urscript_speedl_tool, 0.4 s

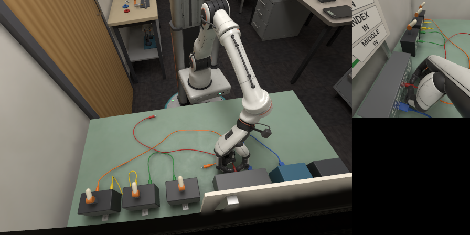R 175 713 204, 26 80 -54, -96 26 -8, 0, tips 24 52 155, 26 79 157, 10 64 89, -14 61 79, -31 59 72. Base. Camera 748, -8 82 56, 100 9 0

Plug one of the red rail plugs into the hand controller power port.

speedl(in_tool([0.000, 0.000, 0.000, 0.00, 0.00, 0.00]), a=5)
rq_move(245)
set_thumb([0.001, -0.017, 0.001])
set_index([-0.003, 0.019, 0.000])
set_middle([0.000, -0.003, 0.005])
set_ring([0.000, -0.003, 0.007])
set_little([0.000, -0.002, 0.006])
set_base([-0.001, 0.000, 0.000])
